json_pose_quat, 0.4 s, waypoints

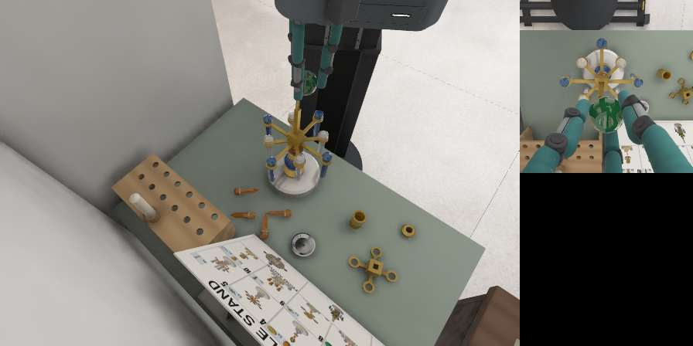R 395 -63 341, 0 0 -100, -23 97 0, 41. Base. Camera 792 -32 706, -48 -17 -86, -21 97 -7
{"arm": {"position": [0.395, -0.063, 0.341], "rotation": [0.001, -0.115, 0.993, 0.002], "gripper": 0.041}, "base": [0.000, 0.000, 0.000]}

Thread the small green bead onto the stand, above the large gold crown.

{"arm": {"position": [0.394, -0.073, 0.325], "rotation": [0.000, -0.115, 0.993, -0.001], "gripper": 0.036}}
